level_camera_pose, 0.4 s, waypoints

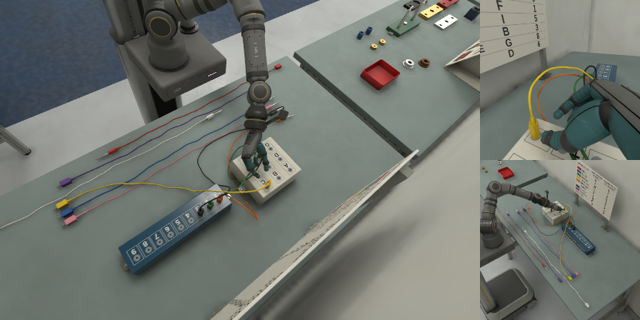R 123 633 316, 48 67 -56, -73 -5 -68, 12, tips 13 22 105, 13 57 106, 5 36 62. Base. Camera 747, 8 87 48, 100 -10 0
R531658329548567444427495432012t500500500i500500500m500500500 B500500500

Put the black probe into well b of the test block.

R526646339537576447418500442012
